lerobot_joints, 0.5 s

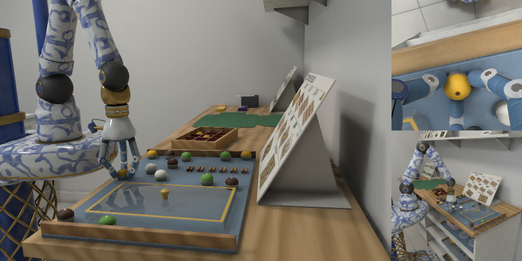R joints 30 21 -3 129 2 30 -80, 354 -187 30, 0 0 -100, 71 71 0, 28, tips 0 -21 146, 20 11 147, -19 11 147. Torso joints 505. Base. Camera 729 -1019 307, -20 96 -19, 98 19 -4
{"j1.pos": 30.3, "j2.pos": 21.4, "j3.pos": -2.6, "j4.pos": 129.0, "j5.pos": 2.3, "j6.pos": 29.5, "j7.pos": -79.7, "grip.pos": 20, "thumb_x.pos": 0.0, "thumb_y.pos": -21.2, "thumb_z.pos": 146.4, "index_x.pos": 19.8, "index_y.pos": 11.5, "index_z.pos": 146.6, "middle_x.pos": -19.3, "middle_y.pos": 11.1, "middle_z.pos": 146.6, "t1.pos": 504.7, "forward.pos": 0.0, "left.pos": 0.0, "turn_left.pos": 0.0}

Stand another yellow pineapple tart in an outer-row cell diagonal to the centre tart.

{"j1.pos": 28.8, "j2.pos": 16.3, "j3.pos": -2.6, "j4.pos": 128.7, "j5.pos": 1.6, "j6.pos": 34.8, "j7.pos": -77.6, "grip.pos": 9, "thumb_x.pos": 0.0, "thumb_y.pos": -15.5, "thumb_z.pos": 144.2, "index_x.pos": 11.5, "index_y.pos": 6.9, "index_z.pos": 143.2, "middle_x.pos": -11.1, "middle_y.pos": 6.6, "middle_z.pos": 143.2, "t1.pos": 504.7, "forward.pos": 0.1, "left.pos": -0.3, "turn_left.pos": 0.0}
